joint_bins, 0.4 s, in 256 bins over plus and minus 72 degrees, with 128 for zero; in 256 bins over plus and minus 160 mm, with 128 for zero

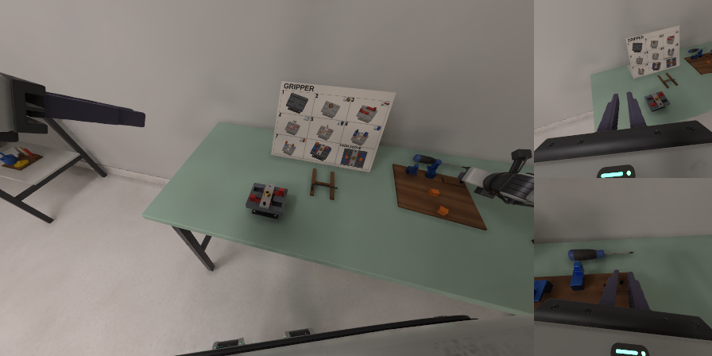R joints 65 81 -100 63 -151 17 85, 504 -792 49, 62 -54 -58, -65 -76 0, 20. L joints 76 72 -40 134 -94 72 32, 455 191 376, 69 -43 -58, -53 -85 0, 19. Torso joints 343. Base. Head -7 48. Camera 149 -9 530, 67 -8 -74, -11 -99 0

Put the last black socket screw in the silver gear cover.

124 126 129 125 123 126 134 41 128 128 128 128 128 128 128 38 128 128 128 128 128 128
